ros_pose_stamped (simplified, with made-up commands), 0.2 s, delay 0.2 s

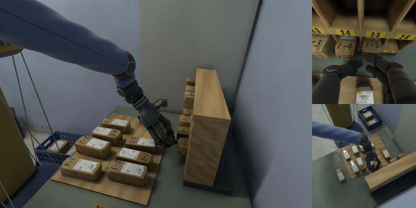R 948 -74 75, 64 -3 -77, -4 -100 0, 5, tips 0 -14 173, 15 12 175, -15 15 176. Base. Camera 972 -593 503, -15 87 -47, 98 18 2
pose: {position: {x: 0.9476, y: -0.0741, z: 0.0754}, orientation: {x: 0.939, y: -0.018, z: 0.342, w: 0.009}}
gripper: {position: 0.0050}
thumb: {thumb_x: 0.0000, thumb_y: -0.0139, thumb_z: 0.1734}
index: {index_x: 0.0152, index_y: 0.0122, index_z: 0.1752}
middle: {middle_x: -0.0152, middle_y: 0.0151, middle_z: 0.1761}
base: {forward: 0.0000, left: 0.0000, turn_left: 0.000}

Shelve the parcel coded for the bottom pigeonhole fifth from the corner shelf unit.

pose: {position: {x: 0.9472, y: -0.0735, z: 0.0759}, orientation: {x: 0.939, y: -0.018, z: 0.343, w: 0.008}}
gripper: {position: 0.0231}
thumb: {thumb_x: 0.0000, thumb_y: -0.0225, thumb_z: 0.1764}
index: {index_x: 0.0152, index_y: 0.0260, index_z: 0.1799}
middle: {middle_x: -0.0152, middle_y: 0.0210, middle_z: 0.1784}
